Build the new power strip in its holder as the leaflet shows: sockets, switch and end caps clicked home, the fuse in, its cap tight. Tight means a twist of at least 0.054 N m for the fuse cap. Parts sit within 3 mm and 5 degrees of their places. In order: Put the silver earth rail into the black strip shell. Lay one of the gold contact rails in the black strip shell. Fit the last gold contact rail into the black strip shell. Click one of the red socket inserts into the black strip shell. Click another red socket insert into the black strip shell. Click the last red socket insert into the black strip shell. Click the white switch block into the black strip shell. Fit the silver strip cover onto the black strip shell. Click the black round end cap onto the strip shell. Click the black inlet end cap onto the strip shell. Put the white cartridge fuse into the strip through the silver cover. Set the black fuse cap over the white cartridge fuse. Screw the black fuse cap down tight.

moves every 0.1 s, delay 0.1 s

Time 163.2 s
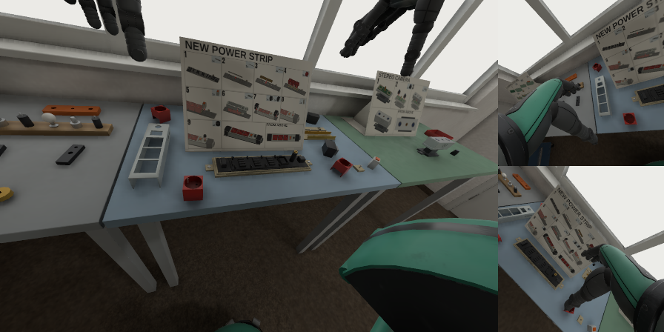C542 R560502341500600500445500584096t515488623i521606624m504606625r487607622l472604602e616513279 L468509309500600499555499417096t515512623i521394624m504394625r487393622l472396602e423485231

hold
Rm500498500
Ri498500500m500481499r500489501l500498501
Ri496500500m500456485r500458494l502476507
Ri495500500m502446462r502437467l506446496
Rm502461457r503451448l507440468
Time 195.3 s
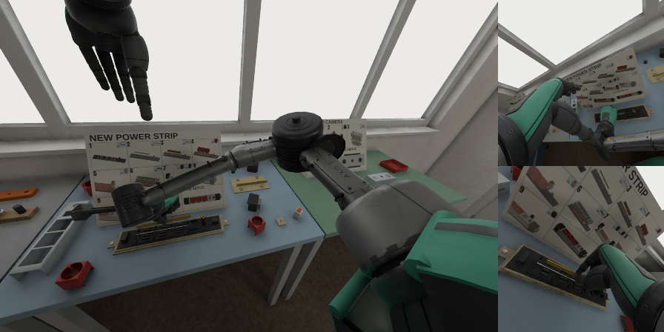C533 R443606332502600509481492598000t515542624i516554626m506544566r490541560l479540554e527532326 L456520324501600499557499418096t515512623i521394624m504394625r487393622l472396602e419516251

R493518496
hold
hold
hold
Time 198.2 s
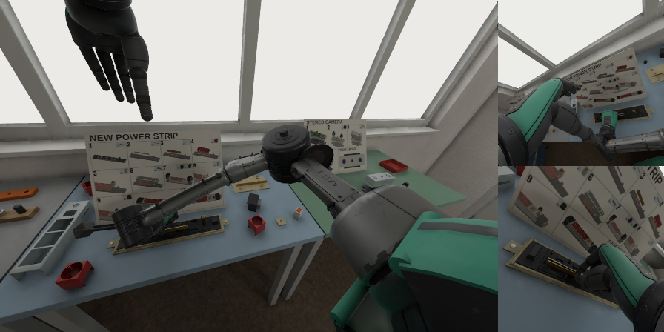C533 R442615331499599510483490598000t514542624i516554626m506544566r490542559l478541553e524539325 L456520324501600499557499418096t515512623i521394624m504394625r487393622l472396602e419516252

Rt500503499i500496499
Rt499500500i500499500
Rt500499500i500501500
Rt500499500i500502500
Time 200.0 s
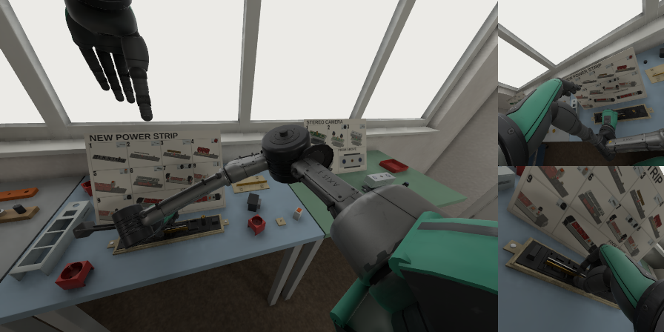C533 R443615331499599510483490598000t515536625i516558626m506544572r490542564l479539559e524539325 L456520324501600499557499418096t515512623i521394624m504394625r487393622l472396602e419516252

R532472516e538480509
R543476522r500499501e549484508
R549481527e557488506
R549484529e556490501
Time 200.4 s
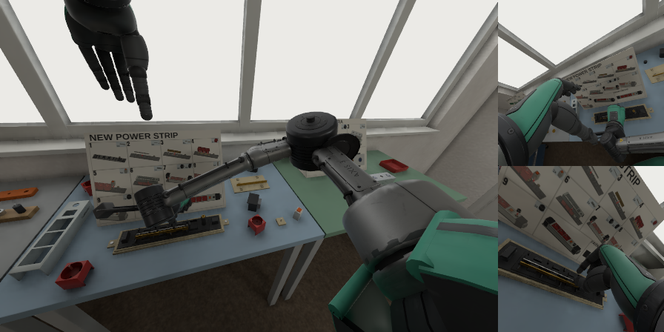C533 R454605337499599511483489598000t515536625i516558626m507544574r490540565l479539559e538532328 L456520324501600499557499418096t515512623i521394624m504394625r487393622l472396602e419516252

R548488530
R546489532
R546494534
R545496537e549502487
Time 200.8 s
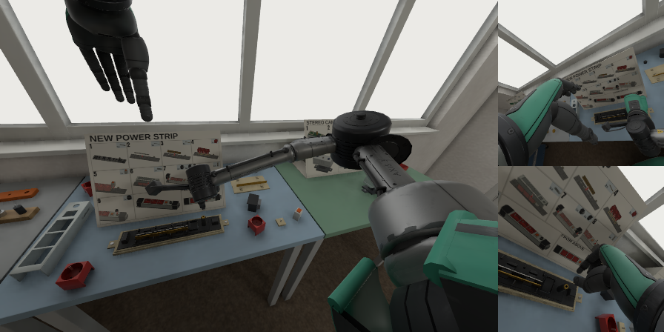C533 R474600349499599510482490598000t515536625i516558626m507544574r490540566l479539559e561529328 L456520325501600499557499418096t515512623i521394624m504394625r487393622l472396602e419516252

R543500540e543503486
R540503542500501501500e536505486
R537509543e528508488
R534510545e521506490
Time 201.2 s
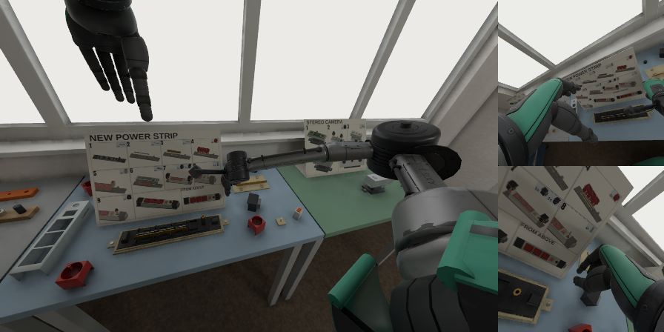C533 R492599365499599510483490598000t515536625i516558626m507544574r490540566l479539559e578531323 L456520324501600499557499418096t515512623i521394624m504394625r487393622l472396602e419516252

R533515546500500500500e512506494
R530516548e506506497
R528517548500501501500e500504500
R525518547
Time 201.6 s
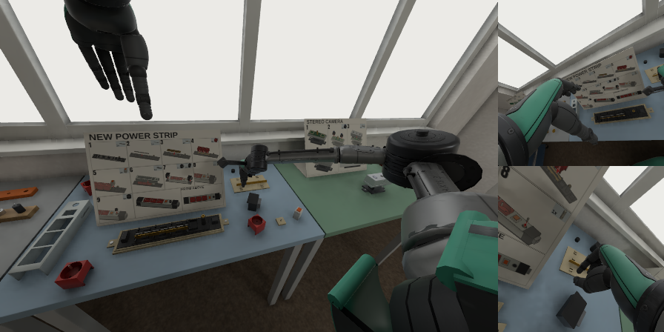C533 R505605384499600509483491598000t515536625i516558626m507544574r490540566l479539559e584533320 L456519324501600499557499418096t515512623i521394624m504394625r487393622l472396602e419516252

R521517541
R516514533
R508507520
R502502507
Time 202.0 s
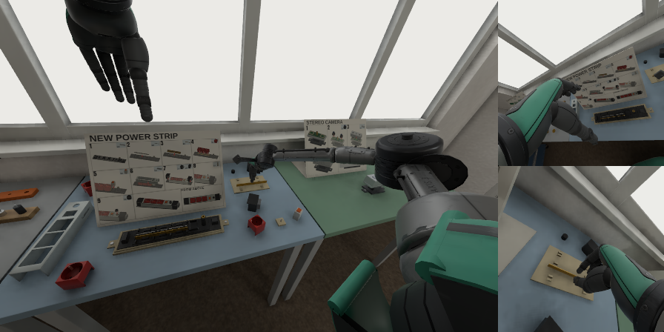C533 R514612401498600509484491598000t515536625i516558626m507544574r490540566l479539559e581535321 L456520325501600499557499418096t515512623i521394624m504394625r487393622l472396602e419516252

hold
hold
hold
hold
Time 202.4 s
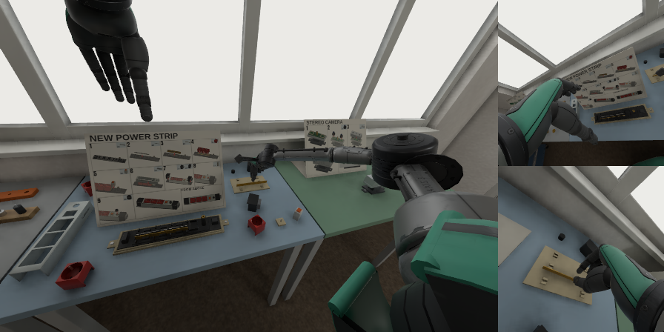C533 R515612403498600509484490598000t515536625i516558626m507544574r490540566l479539559e580536322 L456520325501600499557499418096t515512623i521394624m504394625r487393622l472396602e419516252

R500508500500500501500
R500515500500499501500
R500517499
R500512500
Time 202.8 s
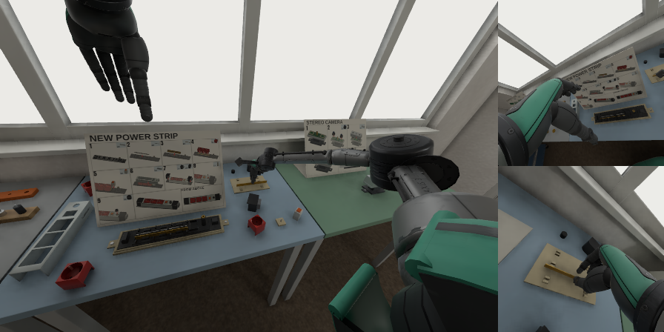C533 R515616403497600509483490598000t515536625i516558626m507544574r490540566l479539559e580537322 L456520325501600499557499418096t515512623i521394624m504394625r487393622l472396602e419516252

R500507500
hold
hold
hold
Rt500506500i501494500
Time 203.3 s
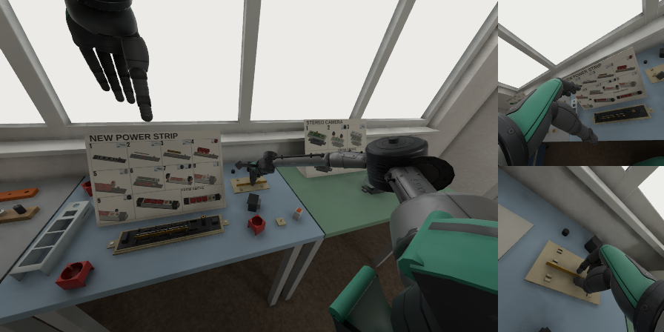C533 R515619403497600509483490598000t515536625i516558626m507544574r490540566l479539559e579538323 L456520325501600499557499418096t515512623i521394624m504394625r487393622l472396602e419516252

hold
Rt500506499i501493499
Rt500506498i501493498r500500499
Rt500507497i501492497m500500497r500500497l500500497
